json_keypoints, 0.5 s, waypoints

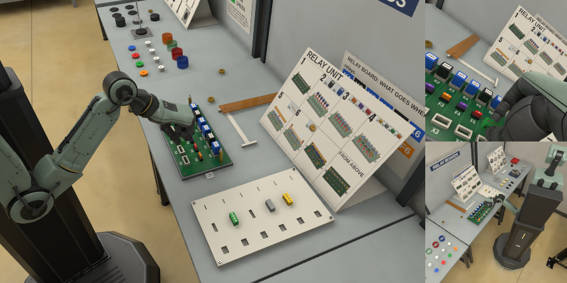R 101 448 99, 3 6 -100, 38 92 6, 0, tips 19 44 148, 22 70 149, 8 54 76, -13 51 67. Base. Camera 718 96 784, -56 43 -71, 61 79 -1
{"arm": {"points": [97.9, 441.5, 219.0, 97.6, 439.2, 98.6, 105.2, 457.6, 99.9], "thumb": [19.4, 43.7, 147.8], "index": [21.6, 70.1, 149.3], "middle": [8.1, 54.1, 75.7], "ring": [-13.4, 50.8, 67.2]}, "base": [0.0, 0.0, 0.000]}

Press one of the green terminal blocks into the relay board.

{"arm": {"points": [-9.2, 472.1, 197.9, -10.8, 471.0, 77.5, -3.3, 489.5, 78.9], "thumb": [22.7, 70.4, 136.5], "index": [26.5, 43.6, 137.7], "middle": [8.1, 54.1, 75.6], "ring": [-13.4, 50.9, 67.1]}, "base": [0.0, -0.1, 0.000]}
